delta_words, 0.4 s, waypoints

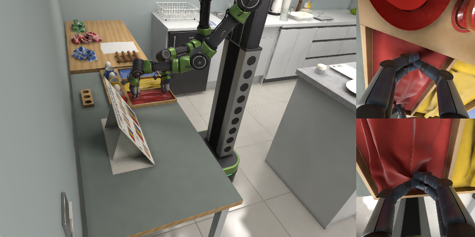R -17 859 1440, -1 100 2, -37 -2 93, 0, tips 0 -1 140, 12 4 143, -12 5 144. L -208 860 1365, 2 100 -3, -58 3 81, 0, tips 0 3 141, 12 -1 143, -12 -3 143. Base. Camera 1685, 5 60 80, 100 -8 0

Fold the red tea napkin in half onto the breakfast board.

R right 2 up 15 near 2 open 1t500512493i500488494m500486493 L right 3 up 15 near 3t500486492i500510495m500513494 B500500500
